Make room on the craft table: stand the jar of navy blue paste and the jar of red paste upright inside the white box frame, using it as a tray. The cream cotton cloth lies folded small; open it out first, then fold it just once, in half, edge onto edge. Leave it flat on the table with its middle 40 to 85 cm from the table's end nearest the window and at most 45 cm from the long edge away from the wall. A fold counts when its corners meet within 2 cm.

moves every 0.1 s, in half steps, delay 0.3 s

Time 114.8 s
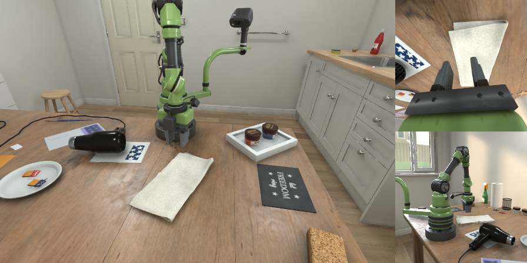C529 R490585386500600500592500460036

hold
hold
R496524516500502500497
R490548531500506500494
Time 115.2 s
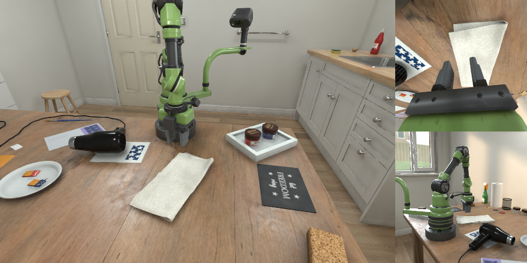C529 R490585386500600500592500460036

R488570539500508500500
R490576534500508500500
R494568522498506497500
R497556511495502491500
R500542504492500486500
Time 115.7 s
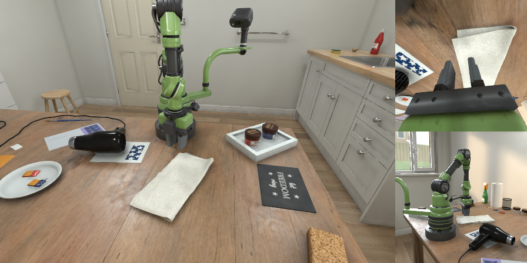C529 R488594391500600500590500457030

R501532502492500482493
R504518500494500485500
R505508497498500492493
R507502496
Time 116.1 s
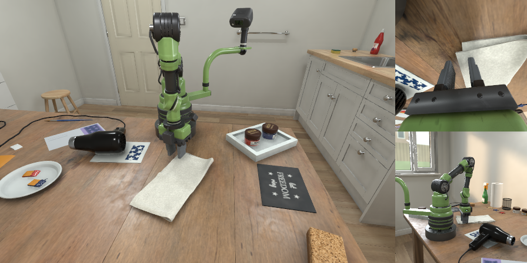C529 R488603393505600497589494456029

R509500495500500500493
R509498495
R510500494500500500495
R509500495
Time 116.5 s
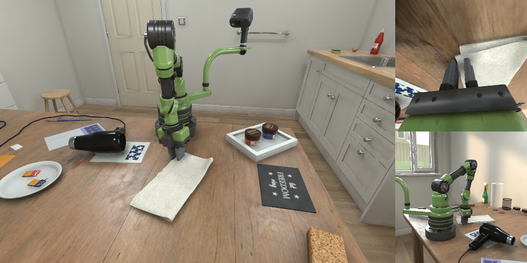C529 R489605393510599495589489456008

R509500495
hold
hold
hold
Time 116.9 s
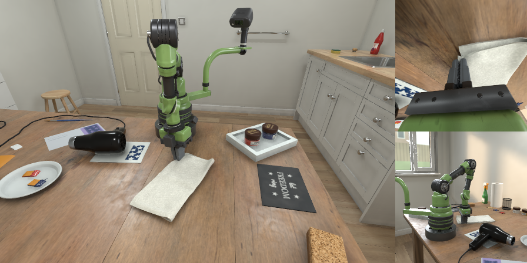C529 R490604392510599495589489456003

hold
R502494499504500511500
R505482497509500520500
R511468491509500520500
R519456484506502510500
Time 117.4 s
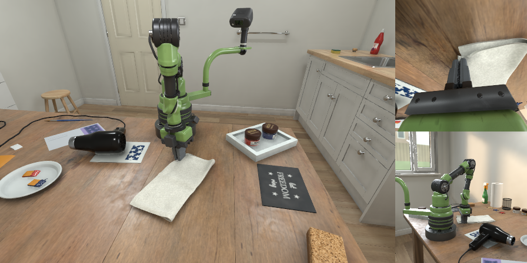C529 R491604391510599495589489456002

R529450474502506503500
R534450464501510502500
R541454455500512500500
R545460450500514500500
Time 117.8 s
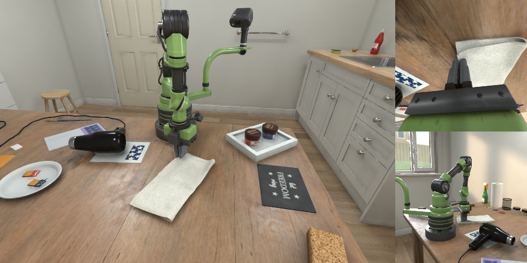C529 R493599390500600500589500455002

R550468447500514500500
R551476449500514500500
R543486463500512500500
R528494484
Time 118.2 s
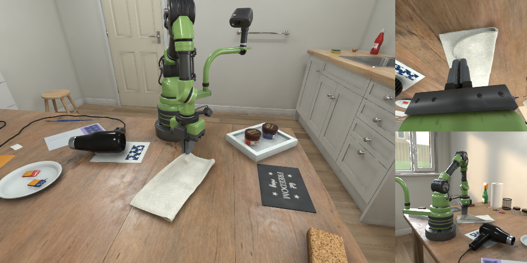C529 R500591382500600500586500448002

R503504512499502498500
R483512538499498498500
R470522552500496500500
R467528554500494500500
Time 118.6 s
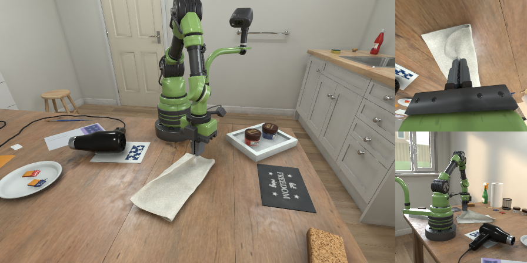C529 R507588377500600500582500443002

R469534550501494502500
R471538545501494502500
R476540537
R478540529500496500500
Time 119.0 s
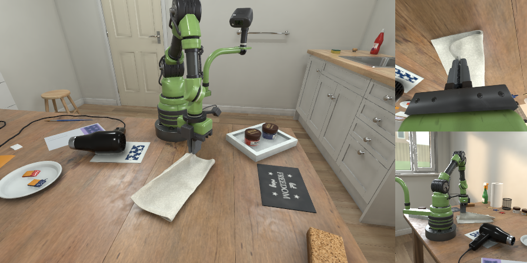C529 R502592385500600499584499446002

R481538523500496500500
R485534518
R491522512
hold
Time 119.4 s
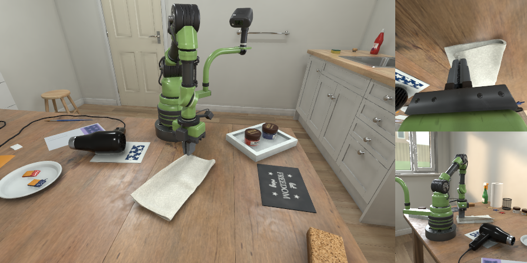C529 R498599391500600500585500448002

hold
R498502501
hold
hold
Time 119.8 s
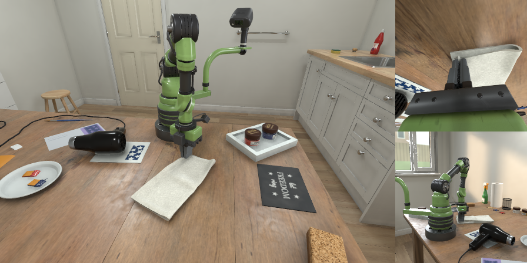C529 R496603393500600500586500449002

R499504505
R494506510500500500517
R488504514
R482496513500500500508
R484474509
R488452503500498500509
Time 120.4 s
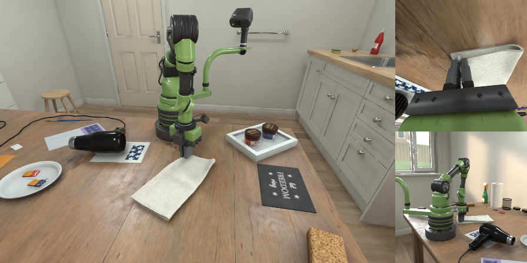C529 R495604394500600500586500449020

R482432490500486500500
R470422473500472500508
R450426450501452502500
R434436434501436502509
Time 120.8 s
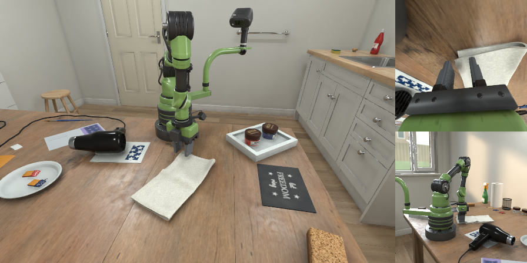C529 R493598395500600500586500450034

R424444422500426500500
R417446419500422500508
R416452420500420500500
R416458420498420501509
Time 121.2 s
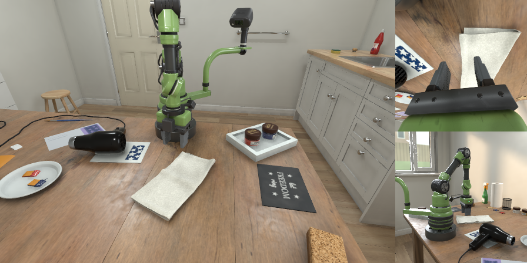C529 R484586387500600500597500476051

R415470422498420501500
R414482425498420501510
R414494428499420503500
R412504429499420503509
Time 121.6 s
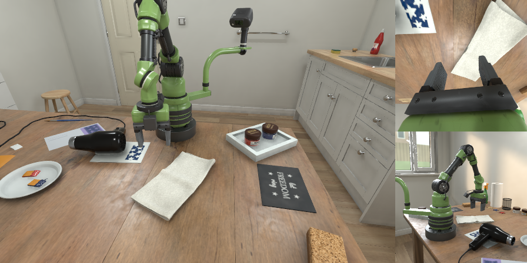C529 R470578373501600500597499523068

R410508430498420501500
R411512432498422501507
R420512438498428501500
R433510449498438501500
